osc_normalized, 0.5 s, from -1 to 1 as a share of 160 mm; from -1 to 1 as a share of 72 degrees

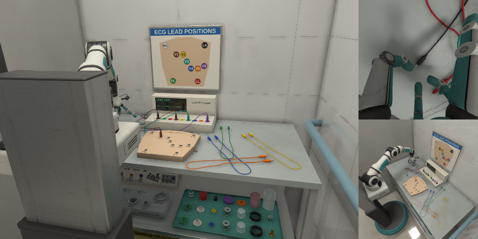R 710 285 47, 0 0 -100, -100 -5 0, 40, tips 0 -28 133, 113 -37 129, 16 23 133, -16 23 132, -111 -36 131. Base. Camera -583 -429 570, 91 22 -35, 23 -97 -3

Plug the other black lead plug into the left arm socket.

[0.025, -0.088, -0.227, 0.001, 0.000, 0.090, 0.66, 0.000, 0.040, -0.016, -0.012, 0.003, 0.012, -0.016, -0.026, -0.012, 0.021, -0.027, -0.012, 0.009, 0.005, 0.007, 0.000, 0.000, 0.000]
